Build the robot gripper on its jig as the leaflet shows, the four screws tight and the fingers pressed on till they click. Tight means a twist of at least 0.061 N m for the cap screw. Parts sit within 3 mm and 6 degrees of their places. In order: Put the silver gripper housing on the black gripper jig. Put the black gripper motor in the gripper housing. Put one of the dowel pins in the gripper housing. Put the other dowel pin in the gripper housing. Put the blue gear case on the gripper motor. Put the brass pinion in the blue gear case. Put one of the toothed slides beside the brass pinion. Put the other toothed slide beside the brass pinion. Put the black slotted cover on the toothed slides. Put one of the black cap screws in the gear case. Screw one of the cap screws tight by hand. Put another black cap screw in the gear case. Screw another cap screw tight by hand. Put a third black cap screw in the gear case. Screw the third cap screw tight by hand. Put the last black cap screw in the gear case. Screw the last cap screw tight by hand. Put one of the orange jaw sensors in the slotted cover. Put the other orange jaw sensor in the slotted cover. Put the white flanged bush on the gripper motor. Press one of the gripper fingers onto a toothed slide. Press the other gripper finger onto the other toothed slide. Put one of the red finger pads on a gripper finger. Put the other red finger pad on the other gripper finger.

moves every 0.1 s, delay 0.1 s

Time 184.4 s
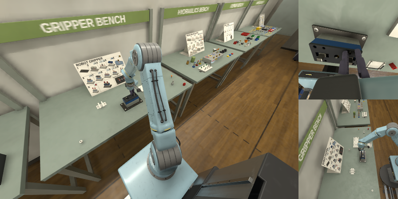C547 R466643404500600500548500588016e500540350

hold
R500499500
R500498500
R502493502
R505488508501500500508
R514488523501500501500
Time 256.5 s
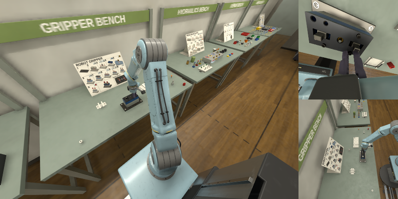C547 R472643396500600499541501591012e504535345

R499500501500559500500
R498500501500559500500
R499500501500558499500
R499500501499558500500
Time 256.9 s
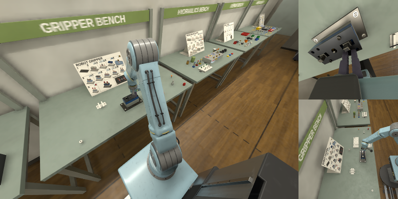C547 R472643396500600500597500526007e496535342

R499500501499551500514
R498500499500510500504
R497500498500466500500
R500499498500445500500
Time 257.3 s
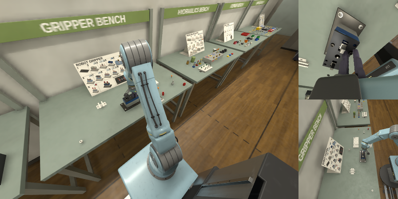C547 R471643396501600500599499488011e491535340

R500500498500441500500
R501500497500441500500
R502500498500441500500
R502500499500442500500
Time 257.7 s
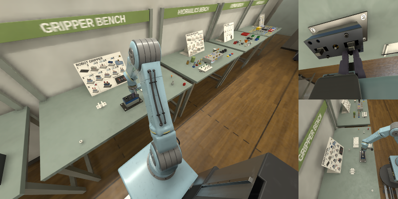C547 R472643396500600500572500569011e498534342

R502500499500449500489
R501500500500490500500
R499500501500535500500
R498500501500555500500
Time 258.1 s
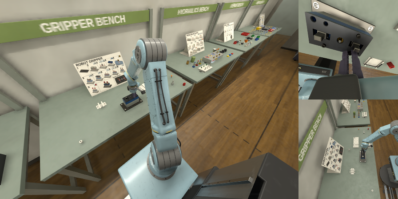C547 R472643396500600500541500591007e503535344

R498500501500559500500
R498500501500560500500
R498500501500559500500
R498500501499559500500
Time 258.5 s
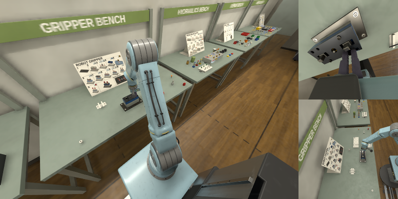C547 R472643396501600500597499526007e495534341

R498500501499551501514
R498500499500510500504
R497500498500466500500
R500500499500445500500
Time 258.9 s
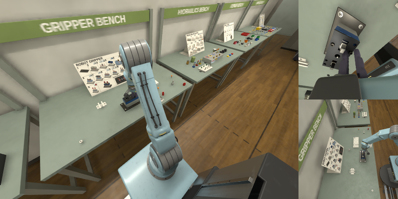C547 R471643396501600500599499489011e490535340

R501500498500442500500
R501500497500442500500
R502499498500441501500
R502500499500441500500
